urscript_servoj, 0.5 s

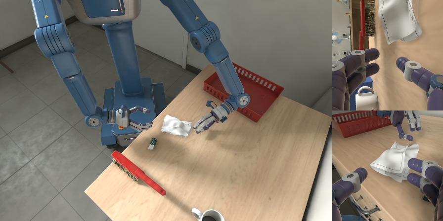R joints 82 -15 67 99 -69 -77, 486 123 83, -3 96 -27, 100 3 1, 56, tips 0 -37 145, 12 36 147, -12 36 147. L joints 61 31 28 84 -88 -141, 564 346 55, 39 -86 -34, -20 28 -94, 23, tips 0 21 145, 12 -19 146, -12 -19 146. Torso joints 689. Camera 997 153 799, -60 6 -80, 13 99 -2
servoj([1.4239, -0.2615, 1.1709, 1.7208, -1.2066, -1.3389]) # right
rq_move(142) # right
set_thumb([0.000, -0.037, 0.145]) # right
set_index([0.012, 0.036, 0.147]) # right
set_middle([-0.012, 0.036, 0.147]) # right
servoj([1.0650, 0.5480, 0.4800, 1.4742, -1.5401, -2.4563]) # left
rq_move(209) # left
set_thumb([0.000, 0.021, 0.145]) # left
set_index([0.012, -0.019, 0.146]) # left
set_middle([-0.012, -0.019, 0.146]) # left
set_torso([0.689])

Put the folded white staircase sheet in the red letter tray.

servoj([1.4212, -0.2609, 1.1661, 1.7177, -1.2080, -1.3366]) # right
rq_move(141) # right
set_index([0.012, 0.036, 0.146]) # right
servoj([1.1909, 0.5724, 0.6830, 1.4245, -1.4684, -2.4366]) # left
set_thumb([0.000, 0.021, 0.146]) # left
set_index([0.012, -0.020, 0.146]) # left
set_middle([-0.012, -0.019, 0.147]) # left
